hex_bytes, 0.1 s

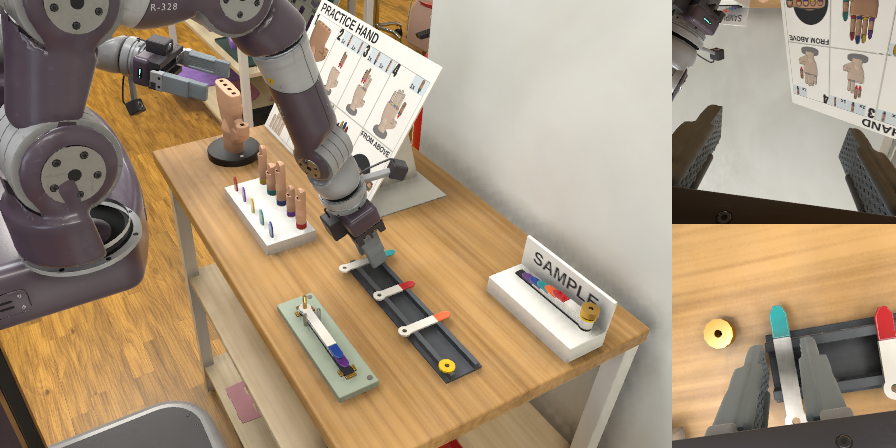R 58 637 793, 33 93 17, 48 -1 -88, 27. L -210 441 1017, 96 18 -21, 21 3 98, 94. Base. Camera 668, 0 59 81, 100 0 0

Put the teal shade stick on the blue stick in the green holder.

800800800800800800B65800800800800800800000800800800
